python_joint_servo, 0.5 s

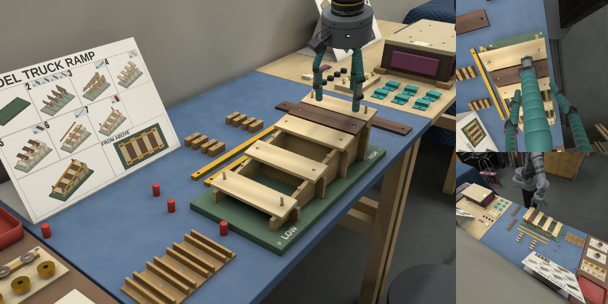R joints -62 9 25 116 -25 57 104, 336 344 169, 1 -19 -98, -86 -50 9, 87. Torso joints 830. Base. Camera -75 1241 572, 55 -67 -50, -77 -64 0
arm.servo_j([-1.080, 0.157, 0.432, 2.017, -0.434, 0.989, 1.820])
arm.gripper.move(0.087)
torso.move(0.830)
base.move(0.000, 0.000, 0.000)

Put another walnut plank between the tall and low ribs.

arm.servo_j([-0.966, 0.259, 0.212, 2.463, -0.354, 0.636, 1.755])
